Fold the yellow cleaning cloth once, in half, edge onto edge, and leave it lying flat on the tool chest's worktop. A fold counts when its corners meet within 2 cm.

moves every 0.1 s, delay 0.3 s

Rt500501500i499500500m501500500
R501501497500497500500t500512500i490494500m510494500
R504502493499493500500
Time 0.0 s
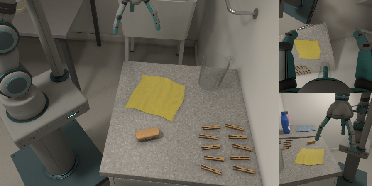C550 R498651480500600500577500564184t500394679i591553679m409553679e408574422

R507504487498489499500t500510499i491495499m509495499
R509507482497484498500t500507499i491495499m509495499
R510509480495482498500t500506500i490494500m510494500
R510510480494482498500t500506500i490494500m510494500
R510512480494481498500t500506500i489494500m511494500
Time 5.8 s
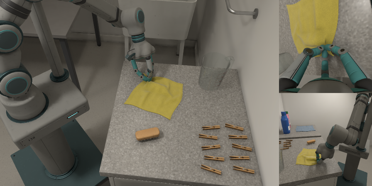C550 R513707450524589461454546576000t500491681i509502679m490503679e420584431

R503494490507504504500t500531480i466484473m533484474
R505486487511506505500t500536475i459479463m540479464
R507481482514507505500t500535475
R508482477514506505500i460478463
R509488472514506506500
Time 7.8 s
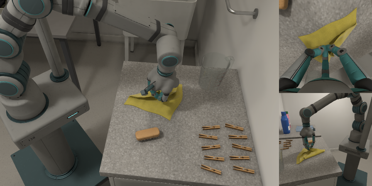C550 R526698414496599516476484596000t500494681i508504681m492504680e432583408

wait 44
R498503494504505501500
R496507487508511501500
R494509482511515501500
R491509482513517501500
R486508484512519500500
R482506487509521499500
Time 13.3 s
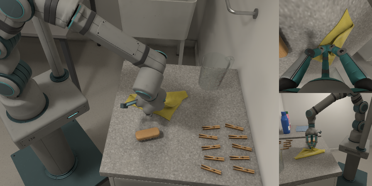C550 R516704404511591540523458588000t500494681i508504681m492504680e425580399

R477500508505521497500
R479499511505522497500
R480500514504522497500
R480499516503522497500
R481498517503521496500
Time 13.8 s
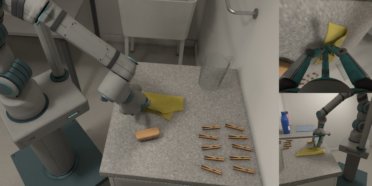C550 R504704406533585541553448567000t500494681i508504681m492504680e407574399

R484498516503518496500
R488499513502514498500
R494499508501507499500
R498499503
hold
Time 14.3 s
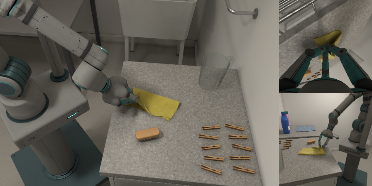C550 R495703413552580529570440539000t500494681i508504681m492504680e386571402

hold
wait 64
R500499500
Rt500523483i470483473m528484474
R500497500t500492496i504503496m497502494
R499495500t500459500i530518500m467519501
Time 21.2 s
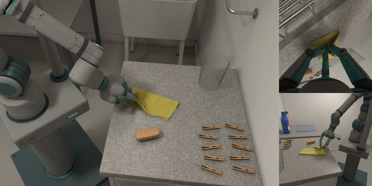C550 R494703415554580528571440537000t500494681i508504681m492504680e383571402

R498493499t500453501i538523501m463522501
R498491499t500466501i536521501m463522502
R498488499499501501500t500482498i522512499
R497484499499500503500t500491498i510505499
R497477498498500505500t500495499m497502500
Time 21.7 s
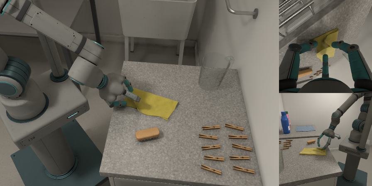C550 R494700414554580528571440537066t500454681i536521680m464521680e380571402

R496471498496500507500i501501500
R493464497495500510500e473505494
R491457495494500511500
R490454493494501511500
R489456494494500512500
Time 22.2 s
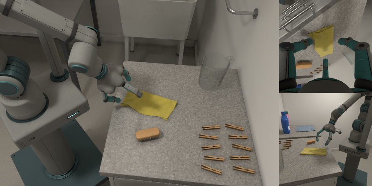C550 R491689414546585524576448539096t500442678i550529679m450529679e371570400

R491463495494500512500
R493472497494500512500
R496485499496500508500
R499495500
hold
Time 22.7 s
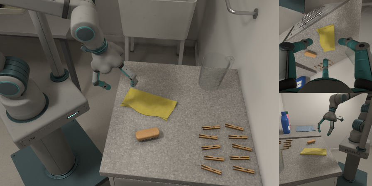C550 R485667410528595514585469543096t500442678i550529679m450529679e362571397

hold
hold
hold
hold
hold
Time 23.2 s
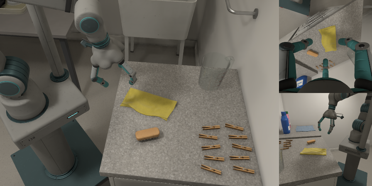C550 R484664410523597512586474544096t500442678i550529679m450529679e364571397

hold
hold
hold
hold
hold
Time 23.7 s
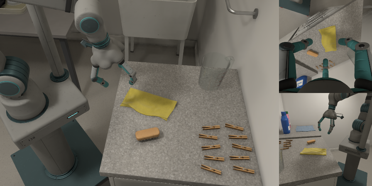C550 R484664410523597512586474544096t500442678i550529679m450529679e364571397

done
